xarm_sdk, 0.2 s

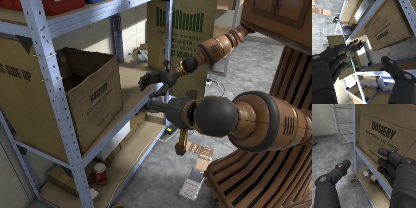R 435 -304 676, 94 21 -28, 26 -95 17, 59, tips 0 -39 145, 23 39 147, 0 38 147, -23 38 147. L 482 53 824, 6 -85 -52, 90 -18 39, 76, tips 0 48 145, 23 -46 147, 0 -46 147, -23 -46 147. Camera 680 536 1204, -26 -78 -57, -95 32 0
right.set_servo_cartesian([434.8, -304.0, 676.4, 148.8, -71.1, 45.4])
right.set_gripper_position(401)
right.move_thumb(0.0, -39.1, 145.2)
right.move_index(23.0, 38.6, 147.0)
right.move_middle(0.0, 38.0, 146.7)
right.move_ring(-23.0, 38.2, 146.6)
left.set_servo_cartesian([482.5, 53.4, 824.4, 143.2, 49.2, 49.2])
left.set_gripper_position(513)
left.move_thumb(0.0, 47.9, 144.8)
left.move_index(23.0, -46.2, 146.5)
left.move_middle(0.0, -46.0, 146.7)
left.move_ring(-23.0, -45.6, 146.6)

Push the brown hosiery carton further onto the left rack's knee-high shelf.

finish()
